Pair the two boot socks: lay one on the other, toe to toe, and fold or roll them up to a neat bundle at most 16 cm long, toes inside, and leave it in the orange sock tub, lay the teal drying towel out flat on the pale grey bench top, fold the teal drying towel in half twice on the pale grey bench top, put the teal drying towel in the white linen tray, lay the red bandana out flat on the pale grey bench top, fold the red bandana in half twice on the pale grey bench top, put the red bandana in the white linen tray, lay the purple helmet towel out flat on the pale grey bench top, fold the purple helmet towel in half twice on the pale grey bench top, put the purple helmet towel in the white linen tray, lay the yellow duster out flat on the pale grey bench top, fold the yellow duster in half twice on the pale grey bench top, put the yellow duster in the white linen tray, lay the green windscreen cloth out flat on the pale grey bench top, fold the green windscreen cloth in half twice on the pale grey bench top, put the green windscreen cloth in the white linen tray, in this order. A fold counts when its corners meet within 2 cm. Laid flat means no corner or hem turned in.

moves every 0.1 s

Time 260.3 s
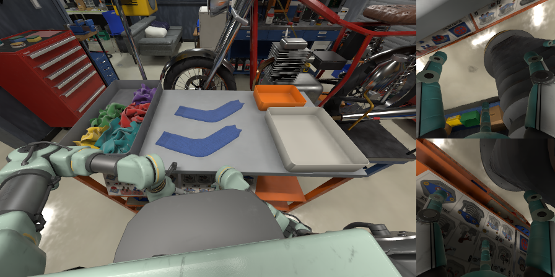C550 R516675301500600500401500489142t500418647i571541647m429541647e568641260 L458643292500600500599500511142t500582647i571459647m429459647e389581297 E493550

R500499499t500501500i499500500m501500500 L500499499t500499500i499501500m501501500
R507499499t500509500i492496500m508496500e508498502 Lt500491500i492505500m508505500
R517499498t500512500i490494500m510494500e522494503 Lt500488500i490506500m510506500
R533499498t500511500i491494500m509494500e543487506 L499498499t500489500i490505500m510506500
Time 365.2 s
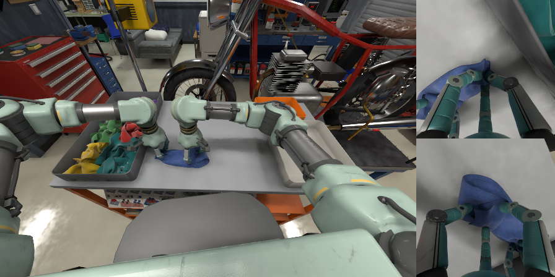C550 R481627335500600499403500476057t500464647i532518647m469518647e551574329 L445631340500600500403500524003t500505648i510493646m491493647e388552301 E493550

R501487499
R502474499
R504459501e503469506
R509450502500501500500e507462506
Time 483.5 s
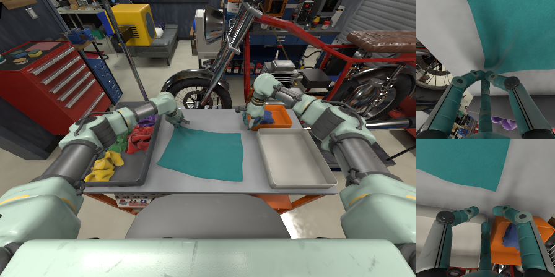C552 R554637377500600500535500594030t500477646i520512647m480511646e588573315 L452651397500592540499540408000t500507648i507496647m494496648e412581315 E500552

L502523511t500481489i479512484m523514483
L498521508t500477485i474515478m528517476
L493517506t500477485m527517477
R499498498 L490510504i475515479
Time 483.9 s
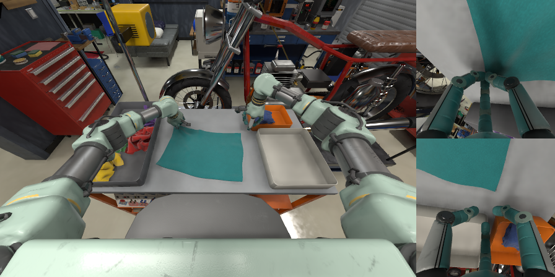C552 R554637377500600500535500594030t500477646i520512647m480511646e588573315 L452658400500591540499540409000t500505647i506496646m495496647e418585316 E500552

L489504503
L492500501
L495499499
hold
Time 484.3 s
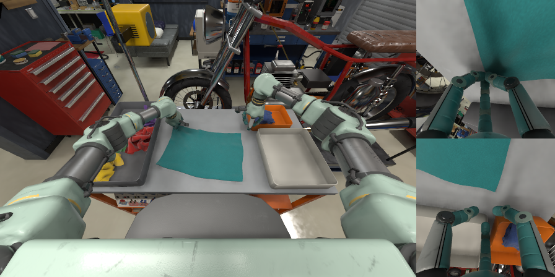C552 R554637377500600500535500594030t500477646i520512647m480511646e588573315 L449659401500591541499541409000t500505647i506496646m495496647e419586316 E500552

hold
L500498498
hold
R499499495500498500500t500494500i505503500m495503500 L500494498t500482488i478513483m523515481
R498500490500494500500 L500488498t500498495i494504493m507505492
R496502481500488500500i504502500 L499480497500501500500t500516499i512493499m487494498
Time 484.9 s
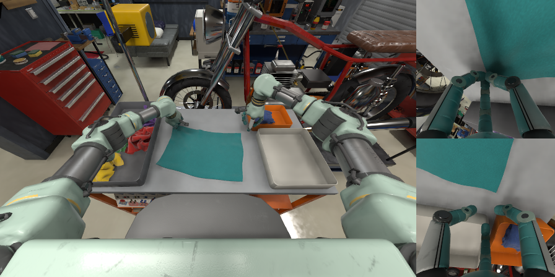C552 R553637376500600500532500595039t500472646i524514647m476514646e589573315 L449658401500591541499541409000t500507646i507497645m495496646e418585316 E500552

R494503472500483500500 L498474495499502501500t500518500i519489501m480490500
R492504465500479500500 L496470490496505502500t500520502
R490503461500478500500 L494470483493509503500m488493502
R490503459500477500500 L490472473490512503500
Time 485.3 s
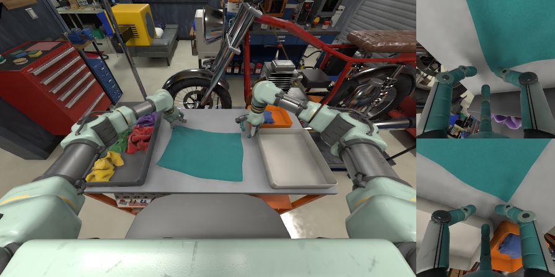C552 R551638365500600501510499600041t500471646i524514647m475514646e595575311 L448649398500593536493536407039t500528647i524486647m476486647e414581316 E500552

R489503460500478500500 L487476464489513503500e475482496
R490502461499479500500 L484479458489513504500
R490502462499480500500 L484482455489512504500
R490502462499481500500 L484484453489512504500
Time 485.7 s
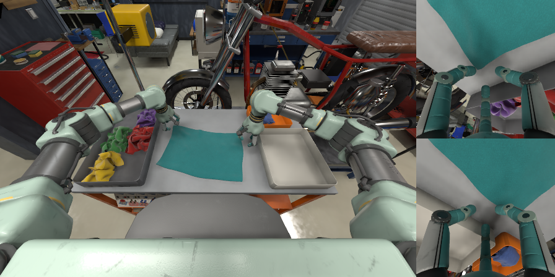C552 R547640353500600500486500599041t500471646i524514647m475514646e600577307 L443643385501597525478525406041t500528647i525486647m475486647e403576313 E500552

R490502462500481500500 L484487451489512503500
R490500461500480500500 L486491451489512503500
R489499459500479500500 L488495450490509502500
R488500458500478500500 L490499450491506502500
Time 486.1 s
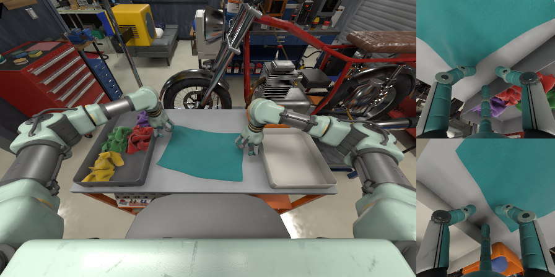C552 R544640341500600501464499593041t500471646i524514647m475514646e604578304 L439641370500599514466514407041t500528647i525486647m475486647e394572309 E500552

R487502457499477500500 L492500450493503501500
R487503456499477500500 L493501450493502500500
R487503456499476500500 L494501449493502500500
R487502456500477500500 L495502450493502500500
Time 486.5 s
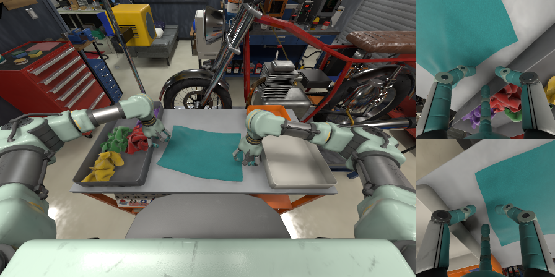C552 R540642327500600500441500580041t500471646i524514647m475514646e605580303 L436641354500600507463507407041t500528647i525486647m475486647e386571303 E500552

R487503457500476500500 L496503450494502500500
R488502462500479500500 L497504455494501500500
R490502469500483500500 L498503463495501500500
R494501479500489500500 L499502474
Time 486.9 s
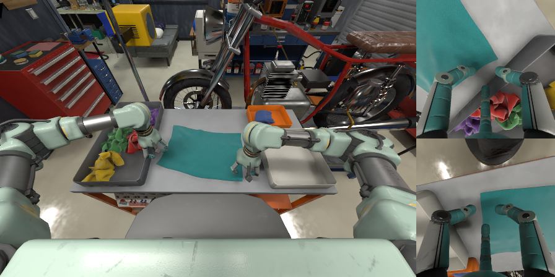C552 R536643316500600501424499565041t500471646i524514647m475514646e605582303 L435643340500600501462501408041t500528647i525486647m475486647e380571298 E500552

R497500488500494500500
hold
hold
hold
hold
